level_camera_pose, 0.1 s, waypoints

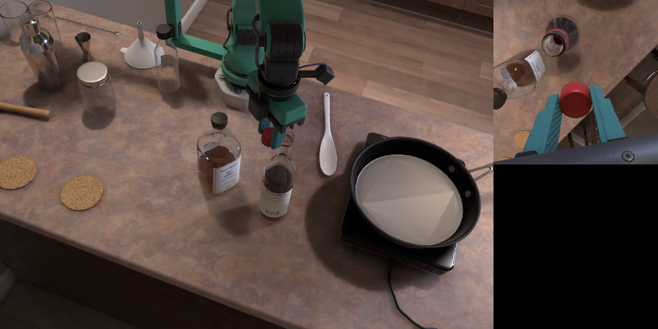R 83 716 579, 0 100 0, 53 0 -85, 31. Camera 1969, 5 81 58, 100 -6 0
R521679395500600500553500415031

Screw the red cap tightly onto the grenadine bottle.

R528669401500600500586500449001
